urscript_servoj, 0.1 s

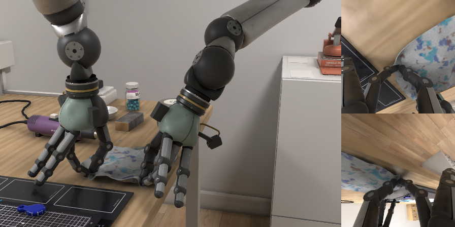R joints 50 -16 -112 77 -30 -36 -12, 258 326 19, 10 54 -83, -99 16 -2, 0, tips 0 -10 146, 23 98 133, 0 6 148, -23 102 130. L joints 74 71 -121 107 -46 -17 -144, 349 409 19, 0 0 -100, 9 -100 0, 0, tips 0 10 146, 23 -100 131, 0 -6 148, -23 -102 129. Torso joints 808. Camera -371 639 366, 82 -48 -31, -50 -86 -1
servoj([0.8749, -0.2733, -1.9553, 1.3367, -0.5154, -0.6337, -0.2127]) # right
rq_move(255) # right
set_thumb([0.000, -0.010, 0.146]) # right
set_index([0.023, 0.098, 0.133]) # right
set_middle([0.000, 0.006, 0.148]) # right
set_ring([-0.023, 0.102, 0.130]) # right
servoj([1.3000, 1.2449, -2.1124, 1.8757, -0.8110, -0.2988, -2.5215]) # left
rq_move(255) # left
set_thumb([0.000, 0.010, 0.146]) # left
set_index([0.023, -0.100, 0.131]) # left
set_middle([0.000, -0.006, 0.148]) # left
set_ring([-0.023, -0.102, 0.129]) # left
set_torso([0.808])

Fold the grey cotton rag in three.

servoj([0.8712, -0.2773, -1.9578, 1.3233, -0.5160, -0.6266, -0.2154]) # right
set_thumb([0.000, 0.001, 0.141]) # right
set_index([0.023, 0.101, 0.130]) # right
set_middle([0.000, -0.009, 0.140]) # right
set_ring([-0.023, 0.101, 0.131]) # right
servoj([1.2948, 1.2415, -2.1150, 1.8682, -0.8054, -0.2973, -2.5232]) # left
set_thumb([0.000, -0.008, 0.137]) # left
set_index([0.023, -0.098, 0.133]) # left
set_middle([0.000, 0.021, 0.132]) # left
set_ring([-0.023, -0.098, 0.133]) # left
